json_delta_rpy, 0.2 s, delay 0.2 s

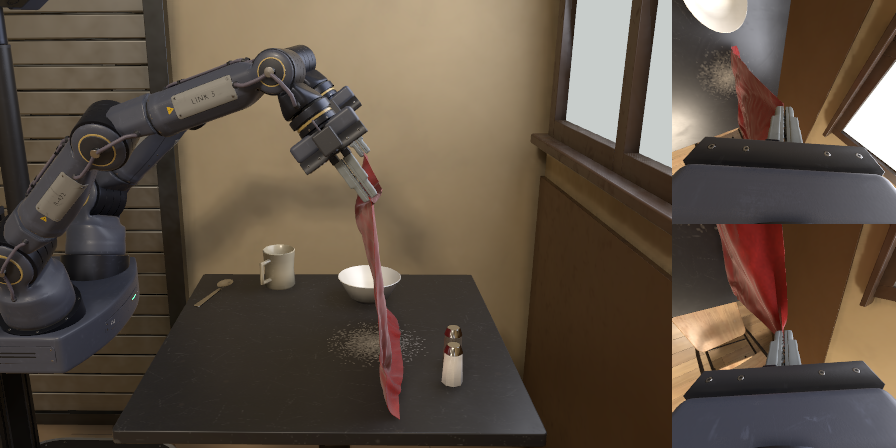R 711 -389 1120, 59 -16 -79, 81 5 59, 2. L 710 -26 1118, 62 -21 -76, 78 7 62, 2. Camera 687 -1366 1365, -2 96 -29, 100 2 -1

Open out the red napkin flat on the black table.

{"right": {"position": {"x": -31.0, "y": -0.5, "z": -28.2}, "rotation": {"roll": 0.9, "pitch": 1.4, "yaw": 0.2}, "grip": 0.00}, "left": {"position": {"x": -31.1, "y": 0.7, "z": -27.9}, "rotation": {"roll": 1.3, "pitch": 2.0, "yaw": -0.1}, "grip": 0.00}}
